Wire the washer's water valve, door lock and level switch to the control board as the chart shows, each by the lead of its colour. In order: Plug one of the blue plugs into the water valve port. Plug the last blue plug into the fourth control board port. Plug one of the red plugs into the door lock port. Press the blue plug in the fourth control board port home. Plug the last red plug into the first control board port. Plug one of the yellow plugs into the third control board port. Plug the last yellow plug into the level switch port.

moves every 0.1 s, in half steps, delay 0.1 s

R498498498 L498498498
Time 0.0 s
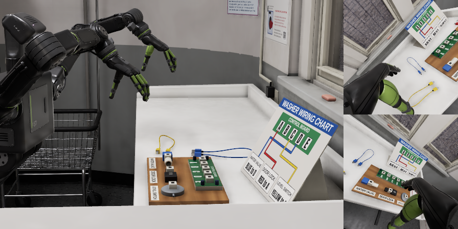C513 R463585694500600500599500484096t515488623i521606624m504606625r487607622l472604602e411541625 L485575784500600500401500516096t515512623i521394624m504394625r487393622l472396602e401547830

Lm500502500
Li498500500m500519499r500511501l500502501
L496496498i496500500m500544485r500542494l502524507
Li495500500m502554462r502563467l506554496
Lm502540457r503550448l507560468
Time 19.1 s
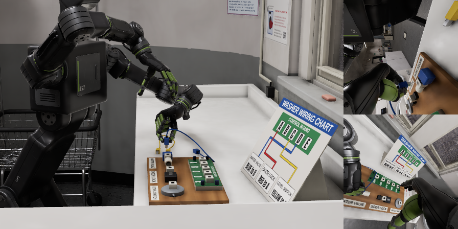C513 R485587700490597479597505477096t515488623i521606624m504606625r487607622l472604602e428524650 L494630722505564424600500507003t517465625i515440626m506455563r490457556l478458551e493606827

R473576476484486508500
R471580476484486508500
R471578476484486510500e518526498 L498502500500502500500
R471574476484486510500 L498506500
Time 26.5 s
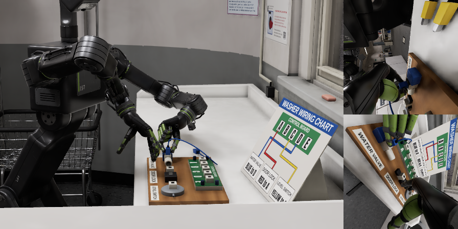C513 R470633684484581444598521503096t515488623i521606624m504606625r487607622l472604602e439545648 L495639722499562422600499497007t518468625i515437626m506454562r490457556l478458550e492609824

L499498502t498509500i500493500m500501504l500501504
L498492509t498505500i500497500m500502506r500502507l501502507
L498484517m500502508
L497480521t499499500m500501508r500500504l500500503
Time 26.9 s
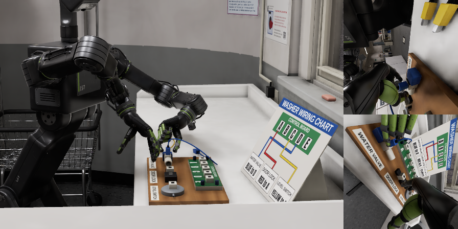C513 R470633684484581444598521503096t515488623i521606624m504606625r487607622l472604602e439545648 L495638722499562422600499497019t516477625i515430626m506455566r490459560l478460554e492609825

L497478521m500501504r500500502l500500502
L499480519m500500502r500500502l500500502
L499480519r500500502
L499480519
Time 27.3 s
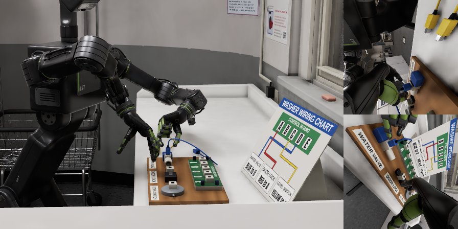C513 R470633684484581444598521503096t515488623i521606624m504606625r487607622l472604602e439545648 L495634727499562422600499498018t515476625i515430626m507457573r490460565l478461559e492607829

L497478521
L496474526
L499470535
L497462554
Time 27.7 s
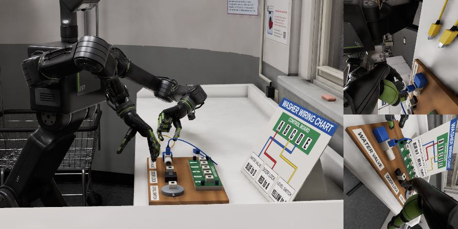C513 R470633684484581444598521503096t515488623i521606624m504606625r487607622l472604602e439545648 L495629733499562422600499498018t515476625i515430626m507457574r490460566l478461559e491604835

L497456569m500500501
L496452575e483460564
L496452575500500500500
L500462581504496501500
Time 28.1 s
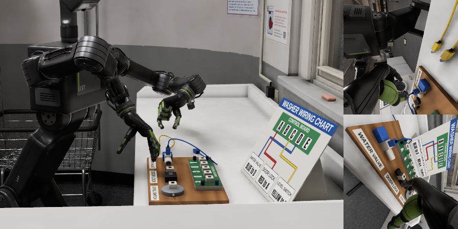C513 R470633684484581444598521503096t515488623i521606624m504606625r487607622l472604602e439545648 L495621745499562422600499498018t515476625i515430626m507457574r490460566l478461559e488598845

L507476583509490502500
L511486584511486501500
L512490581511484503500
L514492581511484503500
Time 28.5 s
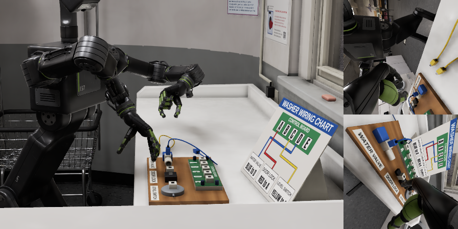C513 R470633684484581444598521503096t515488623i521606624m504606625r487607622l472604602e439545647 L497616763504566425600499504018t515476625i515430626m507457574r490460566l478461559e480589859

L517492582513484503500
L515490585513484503500
L516488587513482503500
L514492587513482503500
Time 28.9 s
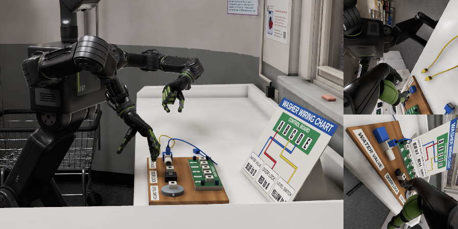C513 R470633684484581444598521503096t515488623i521606624m504606625r487607622l472604602e439545647 L501614784512573433598501518018t515476625i515430626m507457574r490460566l478461559e468572872

L516496587513484503500
L518498586515484502500
L521496583513484503500
L518494562511488501500
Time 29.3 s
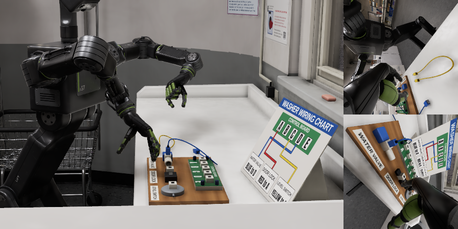C513 R470633684484581444598521503096t515488623i521606624m504606625r487607622l472604602e439545647 L505614801518579441596501529018t515476625i515430626m507457574r490460566l478461559e462562876

L509494537506492500500
L504496516
hold
L497498497502500500500
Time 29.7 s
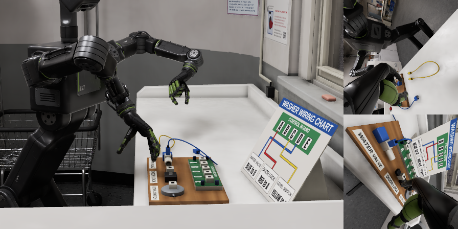C513 R470633684484581444598521503096t515488623i521606624m504606625r487607622l472604602e439545647 L508613811521582446593500536018t515476625i515430626m507457574r490460566l478461559e459558876

hold
hold
hold
Ri499500500m500493500r500499500
Ri497500500m500467494r500480501l501492504
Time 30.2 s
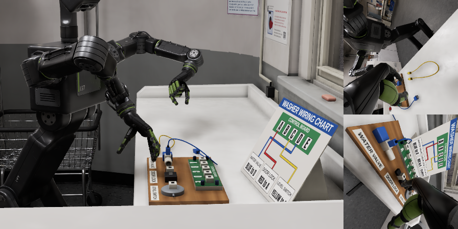C513 R470633684484581444598521503096t515488623i521606624m504606625r487607622l472604602e439545647 L508613811521582447593500536018t515476625i515430626m507457574r490460566l478461559e459558876

Ri495500500m501445473r501448487l503463506
Ri495500500m502450457r502438457l507439486
Rm502474462r502460447l506448460
Rm501493479l504475456
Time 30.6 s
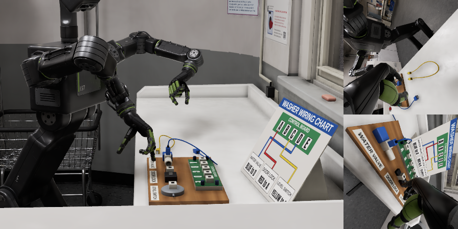C513 R470633684484581444598521503075t515488623i516605624m505551599r488553606l475563607e439545647 L508613811521582447593500536018t515476625i515430626m507457574r490460566l478461559e459558876

Rm500498493r501499488
Rm500499495r500500498
Rm500500496r500500498
Rr500501497l501500498
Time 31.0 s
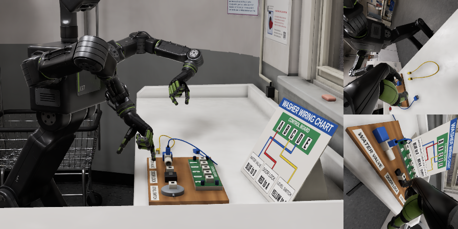C513 R470633684484581444598521503071t515488623i515605624m506543577r490540569l479538563e439545647 L508613811521582447593500536018t515476625i515430626m507457574r490460566l478461559e459558876

Rr500500498
Rl500500498
Rr500500499
hold
Rl500501499
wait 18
R503482503t500506502i500488502
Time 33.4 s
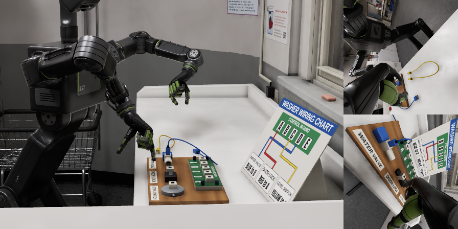C513 R470633684484581444598521503072t515488623i515605624m506544574r490540566l478539560e439545647 L508613811521582447593500536018t515476625i515430626m507457574r490460566l478461559e459558876

R513462509t500512502i500483502
R526444522509500502500t500511501i500485501
R536438536519498501500t500511500i500489500
R538440544527496501500t500509500i500489500
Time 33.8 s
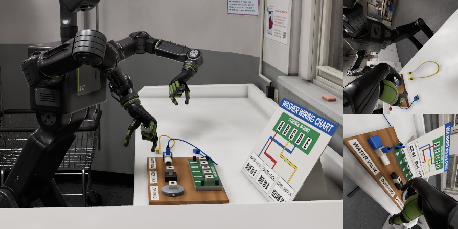C513 R474624688484584448598521504051t515500625i515588626m506544574r490540566l478539560e438540648 L508613811521582447593500536018t515476625i515430626m507457574r490460566l478461559e459558876

R538446550532496502500t500510500i500489500
R540454552533496502500t500510500i500489500
R543464555535496499500t500509500i500489500e500500500
R541472558535496499500t500509500i500494500
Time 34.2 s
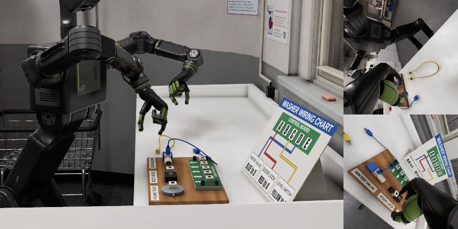C513 R483614700484593467597521512032t515512625i515574626m506544574r490540566l478539560e435537647 L508613811521582447593500536018t515476625i515430626m507457574r490460566l478461559e459558876

R540474560535496501500t500509500i500495500
R539482558535496501500t500510500
R539490556535496501500t500507498i501489497m500500499r500500499l501500499
R538494559535496501500t500504500i500499500m501500500r500499500l501500500
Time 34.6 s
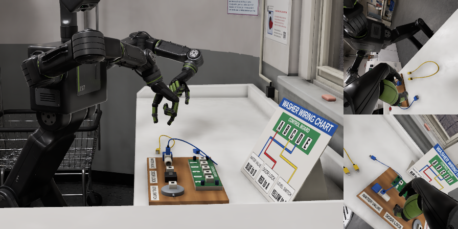C513 R492610714483598492596518520018t515523625i515568626m506544574r490540566l478539560e437540648 L508613811521582447593500536018t515476625i515430626m507457574r490460566l478461559e459558876

R538498561533496500500t500502500m500500501r500500501
R540504560533496500500m500500501r500500501
R540508560535498501500
R539512562535498501500e530546519
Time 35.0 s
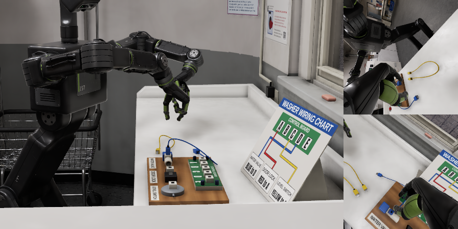C513 R501611728481597516595514527015t515526625i515567626m506544575r490540566l479539560e443548650 L508613811521582447593500536018t515476625i515430626m507457574r490460566l478461559e459558876

R537518565535496499500
R535526565535496499500
R535536563533496500500
R534542561531498500500
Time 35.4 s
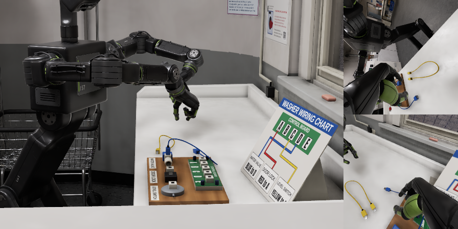C513 R511616745479588542594507533014t515526625i515568626m506544575r490540566l479539560e450563656 L508613811521582447593500536018t515476625i515430626m507457574r490460566l478461559e459557876

R534546560529498501500
R532550554525498500500
R529556550522498498500
R526564547516498500500
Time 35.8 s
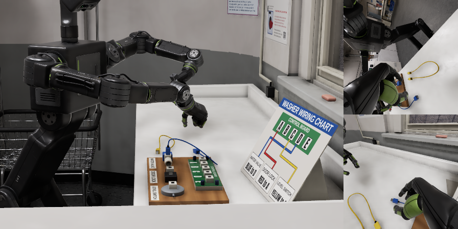C513 R518625756477580556594502535014t515526625i515568626m506544575r490540566l479539560e454576663 L508613811521582447593500536018t515476625i515430626m507457574r490460566l478461559e459557876

R523572544
R519576532
R514574521
R507558511
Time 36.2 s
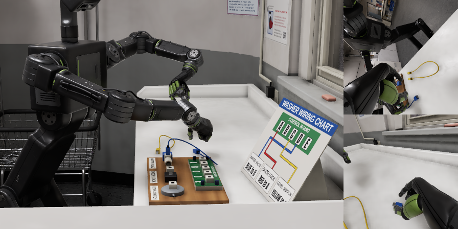C513 R523641765476577560593501536014t515526625i515568626m506544575r490540566l479539560e456590675 L508613811521582447593500536018t515476625i515430626m507457574r490460566l478461559e459557876

R501538506
R499518502
hold
hold
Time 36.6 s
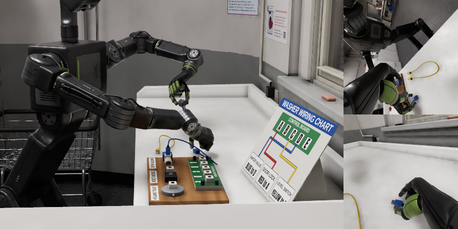C513 R524648767477577560593500536014t515526625i515568626m506544575r490540566l479539560e456597680 L508613811521582447593500536018t515476625i515430626m507457574r490460566l478461559e459557876

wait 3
R496496499502500500500
R495494497
hold
hold
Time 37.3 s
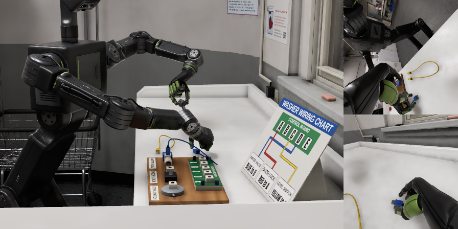C513 R524648766477576560593500536014t515526625i515568626m506544575r490540566l479539560e455597679 L508613811521582447593500536018t515476625i515430626m507457574r490460566l478461559e459557876

hold
R496484499
R495468497
R493450496
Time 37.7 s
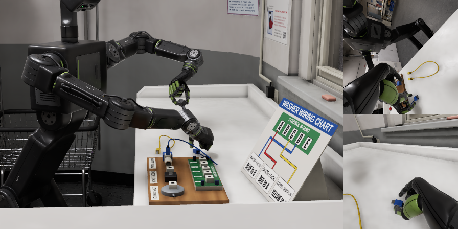C513 R523647766477576560593500536014t515526625i515568626m506544575r490540566l479539560e455596679 L508613811521582447593500536018t515476625i515430626m507457574r490460566l478461559e459557876

R490440494
R490436494e510452481
R489434497
R489434497500498500500
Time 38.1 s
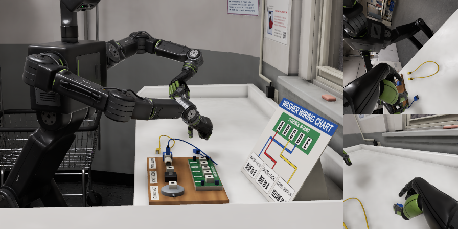C513 R522636765477576560593500536014t515526625i515568626m506544575r490540566l479539560e457588674 L508613811521582447593500536018t515476625i515430626m507457574r490460566l478461559e459557876

R489438497
R491452498
R495466497
R497482497
